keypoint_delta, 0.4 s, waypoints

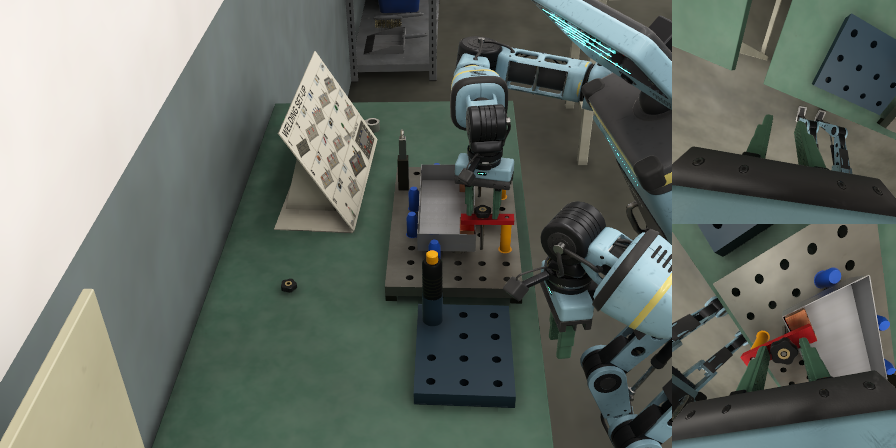R 231 1023 1425, 0 100 0, -94 0 33, 43. L 278 929 935, -1 100 0, -6 0 100, 31. Base. Camera 1165, -4 59 81, 100 7 0

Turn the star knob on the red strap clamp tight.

R500500500478500507520500493 L500500500
